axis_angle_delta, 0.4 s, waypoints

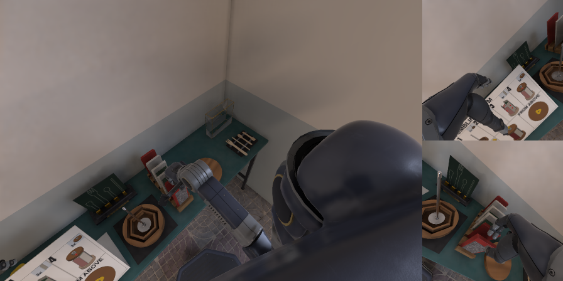R 404 -96 235, -1 0 -100, 98 20 -1, 23, tips 15 28 124, 24 65 125, 6 66 125, -10 40 66, -21 39 60. L 342 360 344, 0 0 -100, -100 -1 0, 96, tips 15 12 123, 21 -106 124, 4 -106 125, -13 -107 122, -28 -104 102. Base. Camera 94 -41 885, 50 -34 -79, -56 -83 0

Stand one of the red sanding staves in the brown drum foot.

right position: 0.2 -0.1 -3.1; rotation: 0.17 -0.98 0.01 0.6; gripper: 2.3; thumb: 0.0 0.0 0.0; index: 0.0 0.0 0.0; middle: 0.0 0.0 0.0; ring: 0.0 0.1 0.0; little: 0.0 0.0 0.0
left position: 0.0 -0.1 0.1
base: 0.0 0.0 0.0
